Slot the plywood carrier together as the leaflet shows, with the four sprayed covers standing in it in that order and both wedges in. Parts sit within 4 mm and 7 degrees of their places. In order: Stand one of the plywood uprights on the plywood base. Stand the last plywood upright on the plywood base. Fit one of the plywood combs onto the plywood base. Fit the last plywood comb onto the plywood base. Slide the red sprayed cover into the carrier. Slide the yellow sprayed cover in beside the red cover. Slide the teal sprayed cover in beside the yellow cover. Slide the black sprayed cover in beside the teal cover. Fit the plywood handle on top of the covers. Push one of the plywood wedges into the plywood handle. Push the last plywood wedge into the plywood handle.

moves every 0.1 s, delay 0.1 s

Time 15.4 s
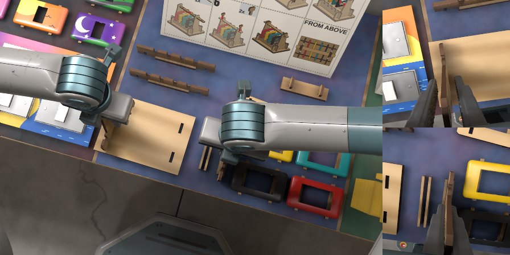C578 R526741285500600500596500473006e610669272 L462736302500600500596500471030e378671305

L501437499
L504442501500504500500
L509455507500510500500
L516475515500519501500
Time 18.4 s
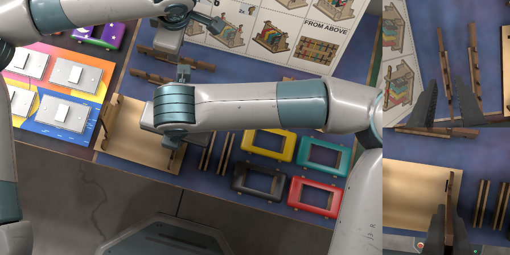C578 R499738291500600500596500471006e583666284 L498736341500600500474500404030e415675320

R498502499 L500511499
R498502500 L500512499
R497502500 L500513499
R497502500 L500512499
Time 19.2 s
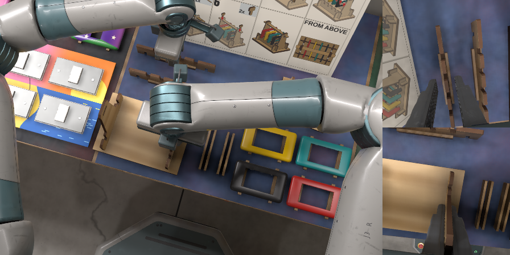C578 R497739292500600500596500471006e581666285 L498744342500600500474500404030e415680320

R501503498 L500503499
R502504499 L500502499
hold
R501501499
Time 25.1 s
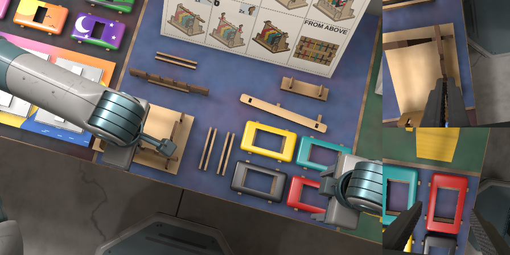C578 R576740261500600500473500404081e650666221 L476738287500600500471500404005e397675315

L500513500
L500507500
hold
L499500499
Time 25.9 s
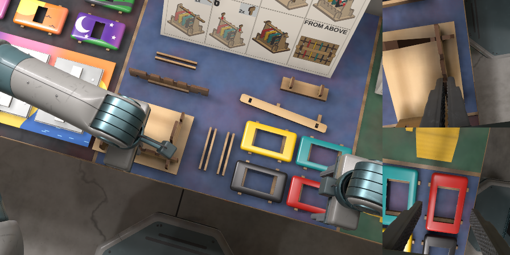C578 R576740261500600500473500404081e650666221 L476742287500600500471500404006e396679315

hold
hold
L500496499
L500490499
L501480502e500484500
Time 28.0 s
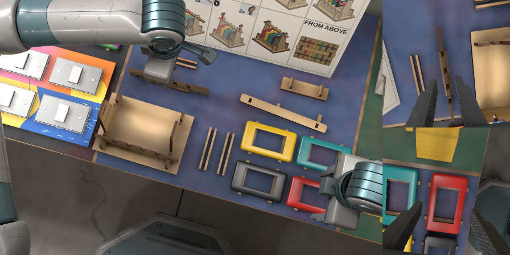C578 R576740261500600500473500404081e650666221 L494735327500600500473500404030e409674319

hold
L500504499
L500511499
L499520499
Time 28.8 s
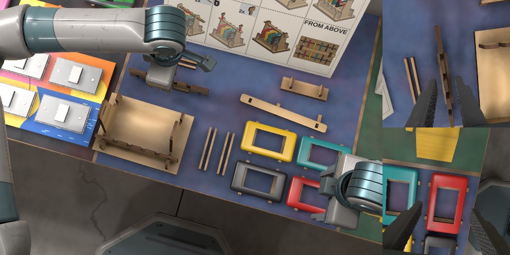C578 R576740261500600500473500404081e650666221 L494744327499600500473500404030e409679319

L499503499500500499470
hold
hold
hold
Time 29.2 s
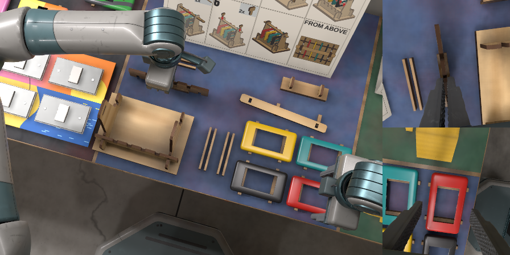C578 R576740261500600500473500404081e650666221 L493746327500600500473500404006e409681319

hold
L500493499
L500486499
L500473499
L499463498
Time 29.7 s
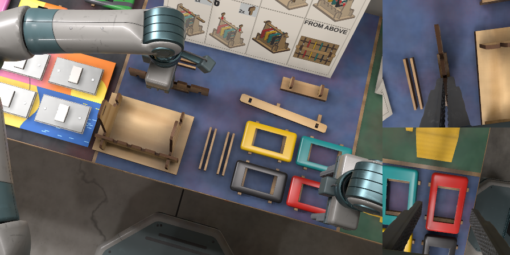C578 R576740261500600500473500404081e650666221 L494744327500600500473500404005e409680319

L497460496e500475499
L495464492
L490476485500501501500
L487487477
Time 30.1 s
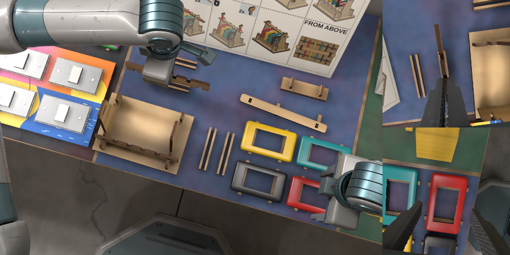C578 R576740261500600500473500404081e650667221 L493732326500600500473500404005e408672319

L483498470
L481504467500501500500
L481507467
L483507471499501500500
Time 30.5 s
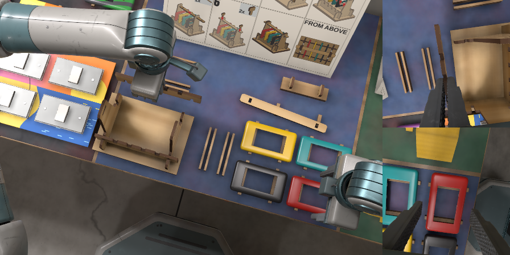C578 R576740261500600500473500404081e650667220 L488729317500600501472501404005e403671317

L487505478499501500500
L492503485
L496501492
L498500496
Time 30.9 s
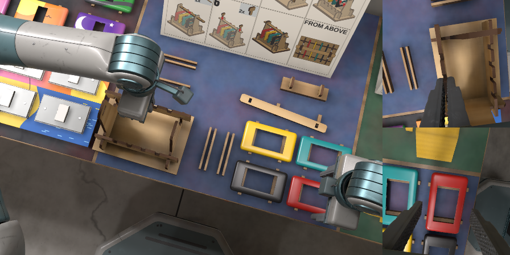C578 R576740261500600500473500404081e650667220 L483731308500600500471500404005e399672316

hold
hold
R499502499 L499502499
R499506499 L499506499
R499514499 L499512499
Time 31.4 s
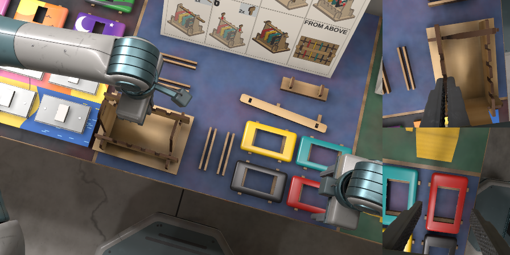C578 R576740261500600500473500404081e650667221 L482732307500600500471500404005e399672316

R499519500 L499516499
R499522500 L500519499
R500521500 L500520499
R500516499 L500517499
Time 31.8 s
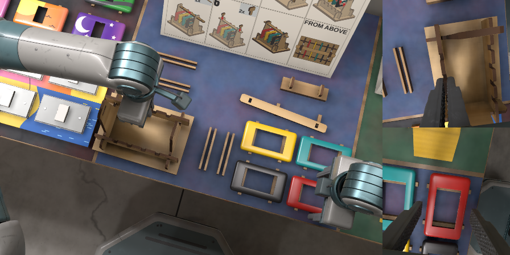C578 R576746261500600500473500404081e650671222 L482737307500600500471500404005e398676316

R500510499 L499512499
L499507499
hold
hold
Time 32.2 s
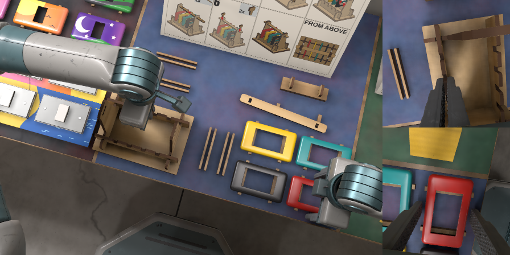C578 R576751261500600500473500404081e650674222 L482742307500600500471500404005e398679316

R499500500500500500460 L499500499500500500519
R499500500500500500460
R499499500500500500460
R499499499500500500490
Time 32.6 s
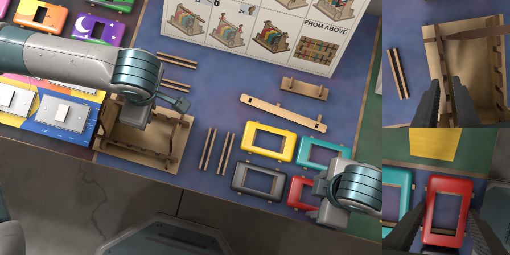C578 R576751261500600500473500404070e650674222 L482743307500600500471500404024e398679316

R499498499500500500490 L500498499
R499493499500500500490 L500493499
R499486499 L500486499
R495475501502497501500e498484500 L500475499499498499500
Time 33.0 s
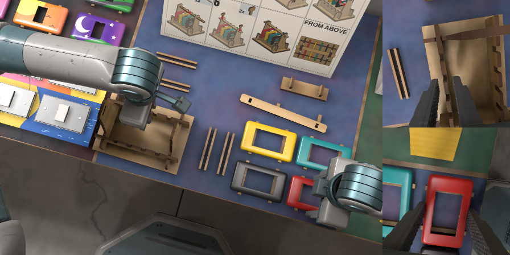C578 R576750261500600500473500404070e650674222 L482742307500600500471500404024e398679316

R488466504504493502500 L502466498497495498500
R473463511508484504500 L505462496493486496500
R458465518513475507500 L509463495488477494505
R447467524516468509500 L514465495484470492500
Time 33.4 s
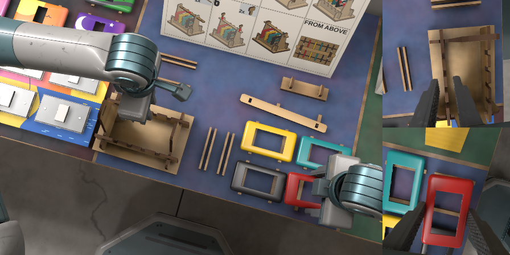C578 R570739264497600507485506401070e649667223 L484730306503600495481496402025e398674315

R442467526518465510500e489491521 L517465494482465490496e489493495
R440466526518464511500e489492520 L518466494481463489500e484495493
R439466524519464511500e490495519 L518465494481462489500
R439466523519464512500e489501519 L518465495481462489500
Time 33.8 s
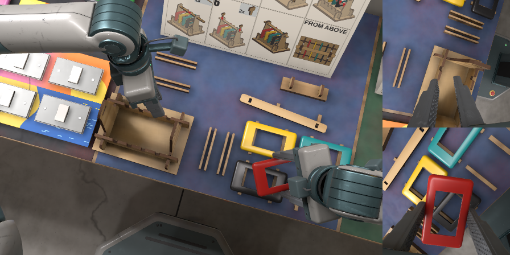C578 R547726274476594524530530409070e644663233 L491717305524594477527471408026e392670313

R439466522519464511500e489504521 L519465495481463489500
R440466523519464511500e489507522 L519465496480463489500
R441466522518465511500e486510525 L519466497480463489500
R445468520517467511500e486512524 L517467499482466490500
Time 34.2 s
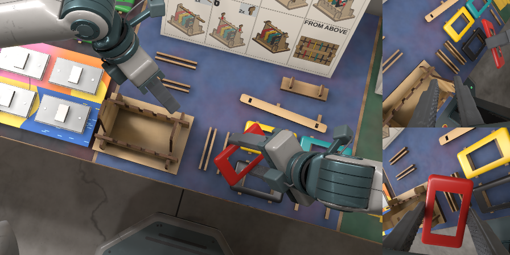C578 R529715282456585528556551435070e640663239 L497706303544585472555449434026e387670310

R451472517516470510500e485513523 L515471499484469491500
R460476513514475509500e487512519 L513476499487475492500
R468481510511480507500 L510480499490480493500
R477486506507486505500 L507486499493486495500
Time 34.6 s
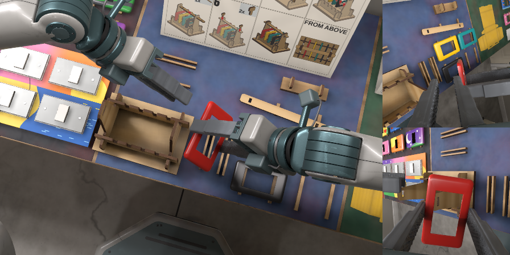C578 R512706288437574524567567468070e635666247 L502696304562574476567433468026e380669306

R485491504505491503500 L505491499495491497500
L503495499
R498497500 L502497499499498499500
hold
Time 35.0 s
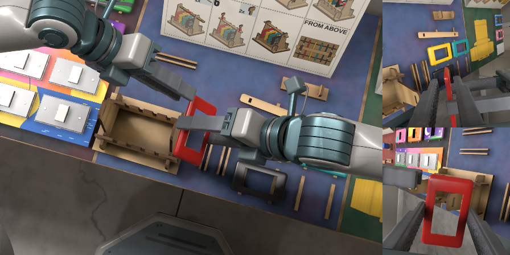C578 R507703290433571521568570480070e632668251 L503693304567571479568429479026e377668305

hold
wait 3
R501500498
L501500499
hold
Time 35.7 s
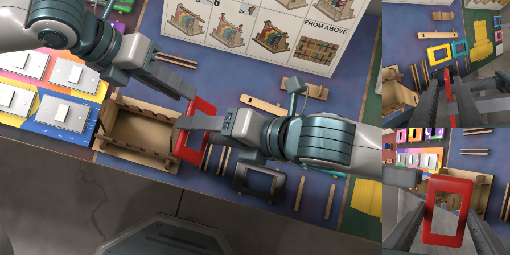C578 R507703290433571521568571480070e632668251 L503693304568571480568429480026e377668305

hold
hold
L506505497
L513512495
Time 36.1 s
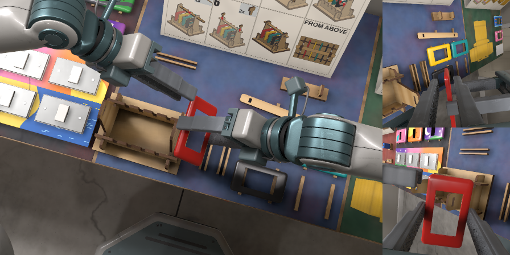C578 R507703289433571521568571480070e632668251 L504693304568571480568429480026e377668305

L521520492
L525523492
L521520492
L515513494
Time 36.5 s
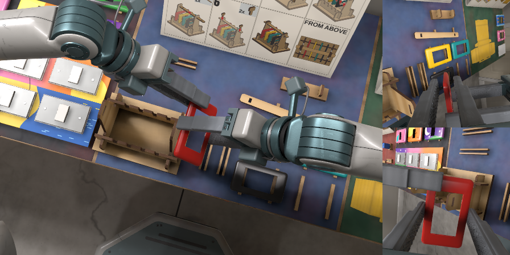C578 R507703289433571521568571479070e632668251 L511700302568571479568429480026e382670308

L508506496
L503502498500500500474
hold
hold
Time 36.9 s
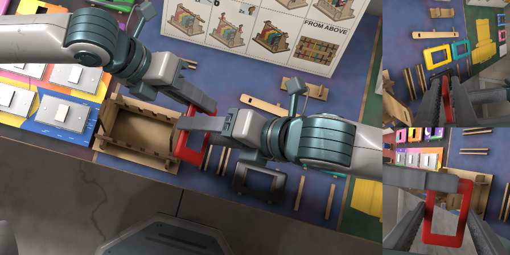C578 R507703289433571521568571480070e632668251 L514703301568571479568429480008e385672310

L500499499
R500499499500500500514
R500499499500500500512
hold
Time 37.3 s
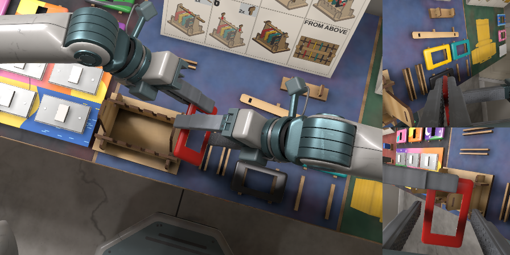C578 R507703289432571521568571479081e633668251 L514703301568571479568429480007e385672310

hold
R500499498 L499499499
R504495497 L495499500501500503500
R509491496500501500500 L488499502503500507500
R519492497497507498500 L477499506505499514500
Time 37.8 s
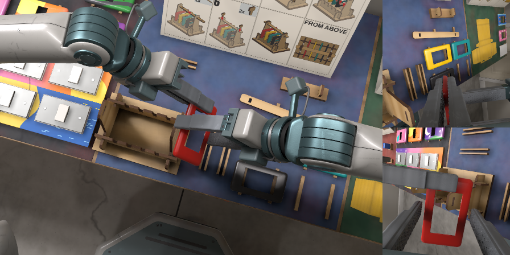C578 R507703289432571521568571479082e633668251 L513703301567571479568430479007e385671310

R527499498493514496500 L466499509506499521500e507469499
R533514502487524493500 L458499512507499527500e509462499
R536529504483532491500 L453499513508500530500e513459499
R537537506480537489500 L450498514509500531500
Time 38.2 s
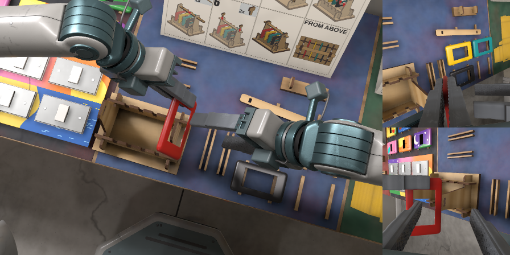C578 R516703289439575525566566464082e636665246 L503703304550585485582448476007e386662309

R537539506480539488500 L449498514509500531500
R537539506480540488500e488487511 L452501513508499528500
R537539504480540488500 L456508511507499524500
R537538503480540488500 L463519509505500517500
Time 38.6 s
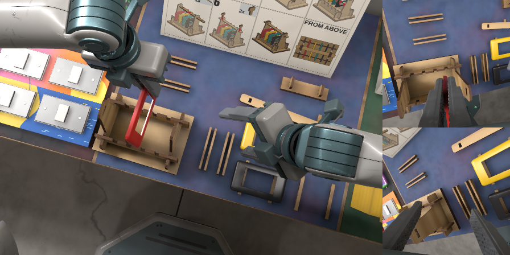C578 R529717291462588528546544423082e635660247 L485703309517598495595482473007e390650308

R536538501480539488500 L470529507503500511500
R533536501481537488500 L478537505501500506500
R531532500483534489500e486502516 L485541503
R526526500486528491500e488502513 L491542501
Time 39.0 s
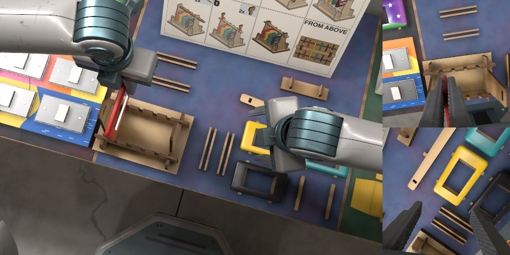C578 R542730292486598516507517402082e630660252 L474712313501600500596499473007e389652308

R521520499489523493500 L495540500
R514514499492516495500 L498531499
R509509499495510497500 L499521499
R505504499497505498500 L500511499
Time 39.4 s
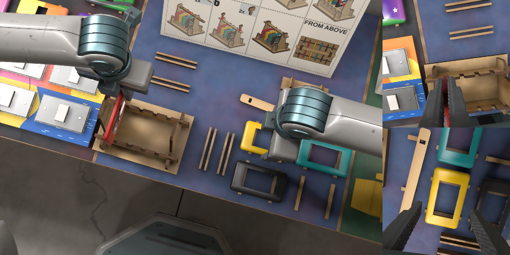C578 R550739293499600503477502403082e627661255 L472727313500600499596500472007e387660309

R502501499
hold
hold
R500505499 L501501499
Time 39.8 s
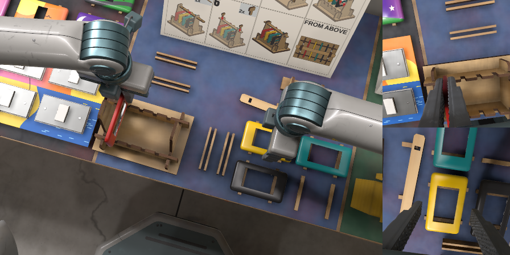C578 R551740293500600500473500404082e627661256 L472730313500600500596500473007e387662309

R500511499 L501504499
R500521499 L501509499e500502501
R500526500 L500513499
R500525499 L500513499
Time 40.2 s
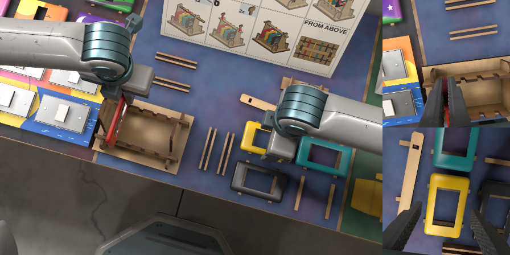C578 R551745293500600500473500404082e627663257 L472732313500600500596500473007e387662309

R500518499 L500510499
L500505499
R499503499
hold
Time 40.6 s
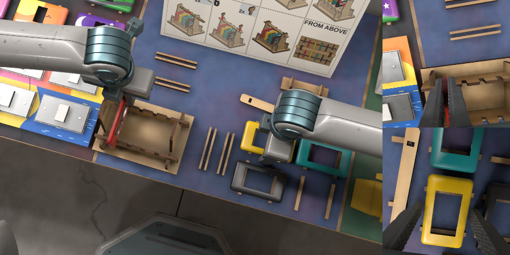C578 R551751293500600500473500404082e627668258 L472735313500600500596500473007e387664310

hold
hold
R500499499500500500460 L500500499501500500515
R500499499500500500460 L500500499501500500511
R500499499500500500460
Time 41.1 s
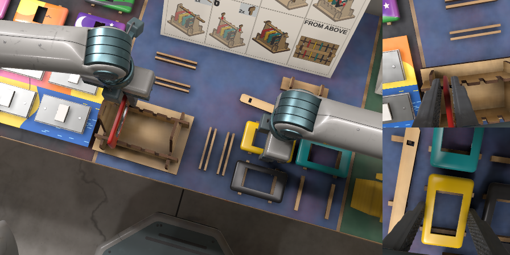C578 R551751293500600500473500404070e626668258 L472736313500600500596500473023e387664310

R500499499501500500490
R500498499501500500490 L500498499
R501492499500500500490 L500495499
R500484500500499501500 L500490499
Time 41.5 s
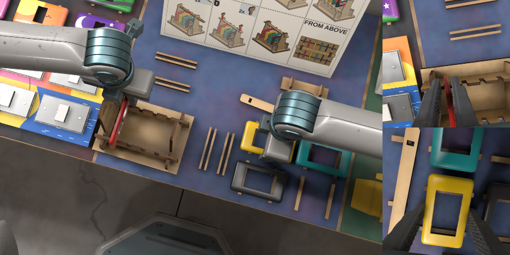C578 R551751293500600500473501404070e627668258 L472736313500600500596500473018e387664310

R497472500502496501500e501482496 L500481499
R491463499505491503500 L501473499
R480459499511480506500 L503466498499500498500
R469461498515469509500 L508464496498500494500
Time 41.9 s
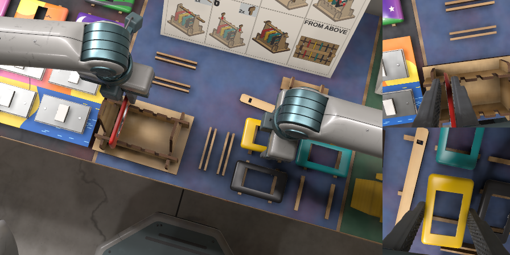C578 R549741293498600504480504402070e627663256 L472729313500600500596500473018e387661309

R461463498519462511500 L517462494496500488500
R457464497520460511500e509497490 L527462491495500482508
R456464496521460512500 L536462488493501476500
R456463496521460512500 L541463486492501473500
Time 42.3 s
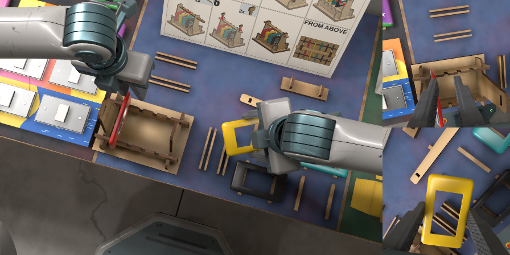C578 R535728293480595522523527406070e630660253 L479715311516599496595483473026e384658307

R456462495521459513500 L542463486492501471500e486512494
R456462495521459513500 L541464487492500472500
R459464494520461512500 L537467489493500475500
R462467493518465511500 L532471490494500478500
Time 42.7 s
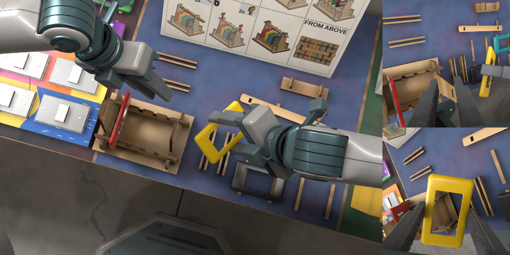C578 R520715291453584528558553438070e633662250 L493703306547587486583451475026e380661305

R468471494515470509500e501511502 L525476492495500482500
R474476495513476508500 L519481493496500485500
R482482496509483506500 L514486495497500489500
R488489496506489504500 L509490496498501493500
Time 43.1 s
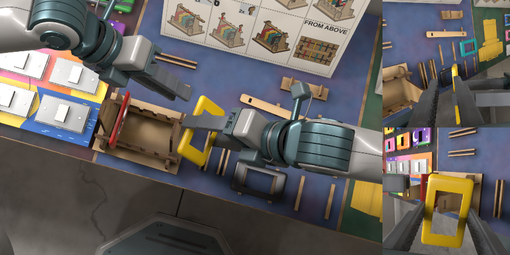C578 R509705290436573523568568472070e633666250 L502695304565574481571433479026e378665304

L505495498
hold
R500499499 L501499498
hold
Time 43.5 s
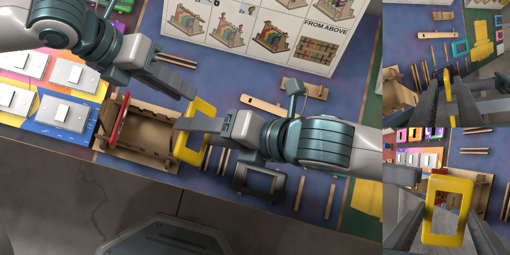C578 R507703289432571521568571480070e632667251 L504693304567571480568430479026e377667305

hold
L506506497
R500499499 L513513495
L520521493
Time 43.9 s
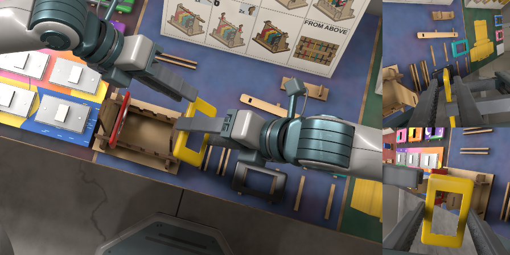C578 R507703289432571521568571479070e633667251 L505694303567571480568430479026e378667305

L523524492
L520521493e514504509
L515514495e511504507
L508506497e506502504
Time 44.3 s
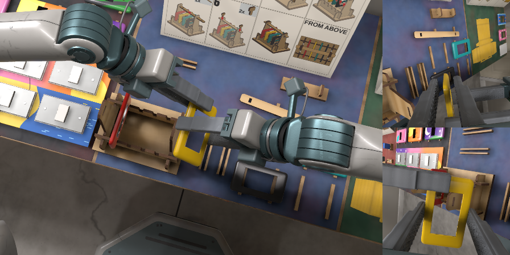C578 R507703289432571521568571479070e632667251 L512702301567571479568430479026e383670308

L503502498500499499474e502502501
Le500502500
L500499499500500500500
hold
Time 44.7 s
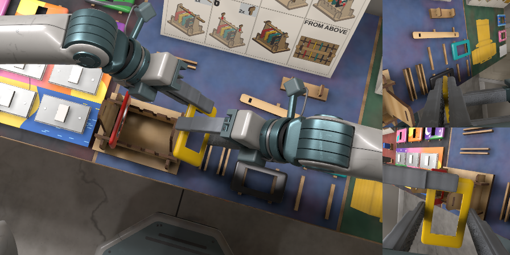C578 R507703289432571521568571480070e632667251 L513703301568571480568429480007e384670309

R500499499500500500514
R500499499500499500512
R500499499
hold
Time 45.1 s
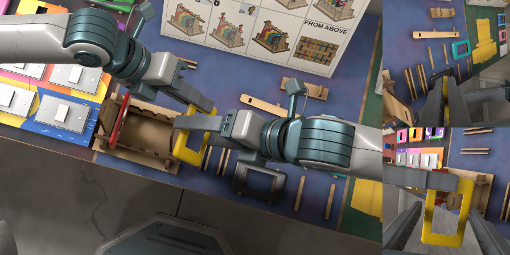C578 R507703289432570521567571480082e633667251 L513703301567571479568429479007e385670309

R501499498 L499499499
R505495497 L496499500501500503500
R511491496500501499500 L491499502502499507500
R525493495497508498500 L482500504504499514500
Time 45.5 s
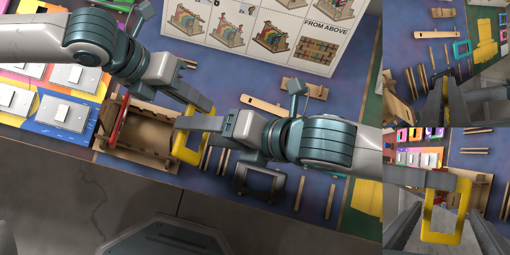C578 R508702289432571521568571480082e633667250 L513703301566572480569431479007e385670309

R539500495492516496500 L474500506506499521500
R553515496487525493500e520490468 L467500508508500526500
R560528498483532490500e518489470 L464498509509500530500
R564536499481537489500e515491473 L461498511509500531500e526457501
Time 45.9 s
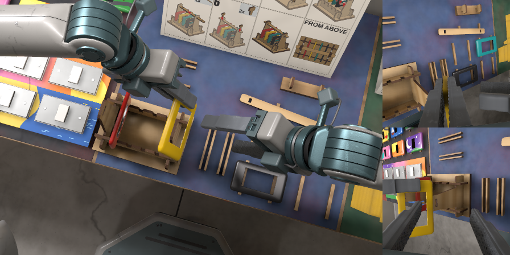C578 R522704288442577526565564458082e639664242 L503704304547587486584451475007e388661309

R565538499480539489500e512495478 L460497511509499531500
R566538497480539488500e509497483 L462501510508499528500
R566538496480539488500e506497487 L464507509507499524500
R566538496480539488500 L469519508505500517500
